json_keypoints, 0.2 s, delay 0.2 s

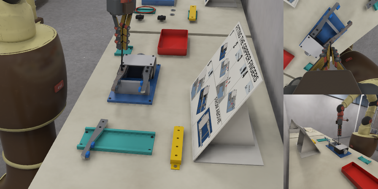R 459 39 174, -7 3 -100, -49 -87 1, 4. Base. Camera 984 -1097 691, -32 80 -50, 93 36 -1
{"arm": {"points": [466.9, 35.2, 293.8, 464.9, 49.0, 174.0, 453.2, 28.1, 174.2]}, "base": [0.0, 0.0, 0.000]}

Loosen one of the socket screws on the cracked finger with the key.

{"arm": {"points": [467.9, 36.0, 292.1, 462.7, 47.5, 172.4, 455.3, 28.9, 172.6]}, "base": [0.1, -0.2, 0.000]}
